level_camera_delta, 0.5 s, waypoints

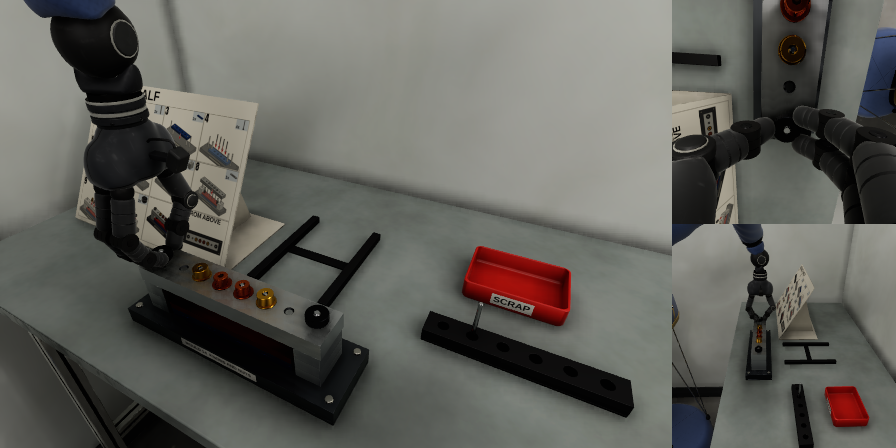R -248 311 434, 0 100 0, -47 0 -88, 16, tips 0 -20 176, 15 18 176, -15 19 177. Base. Camera 435, 0 54 84, 100 1 0

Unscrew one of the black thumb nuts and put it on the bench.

R494500502500388500485t500511496i500490497m500492498 B500500500
